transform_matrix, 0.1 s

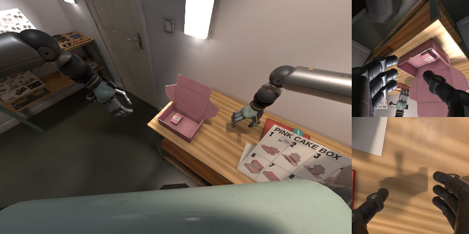R 463 -409 939, 0 1 -100, 31 95 1, 71, tips 0 -45 145, 23 44 147, 0 44 147, -23 44 147. L 495 195 1091, -7 -50 -86, 100 1 -9, 39, tips 0 30 145, 23 -28 147, 0 -28 146, -23 -28 146. Base. Head -4 54. Camera 127 -6 1504, 59 -4 -81, -7 -100 0
right matrix: -0.951 0.309 -0.004 0.463 0.309 0.951 0.007 -0.409 0.006 0.006 -1.000 0.939; gripper: 0.071; thumb: 0.000 -0.045 0.145; index: 0.023 0.044 0.147; middle: 0.000 0.044 0.147; ring: -0.023 0.044 0.147
left matrix: -0.050 0.996 -0.071 0.495 0.867 0.008 -0.499 0.195 -0.496 -0.086 -0.864 1.091; gripper: 0.039; thumb: 0.000 0.030 0.145; index: 0.023 -0.028 0.147; middle: 0.000 -0.028 0.146; ring: -0.023 -0.028 0.146
base: 0.000 0.000 0.000
head: -0.068 0.941

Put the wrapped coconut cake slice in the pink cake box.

right matrix: -0.979 0.203 0.003 0.482 0.203 0.979 0.000 -0.455 -0.003 0.001 -1.000 0.936; index: 0.023 0.043 0.147
left matrix: -0.050 0.996 -0.071 0.496 0.866 0.008 -0.499 0.195 -0.497 -0.087 -0.863 1.091; gripper: 0.040
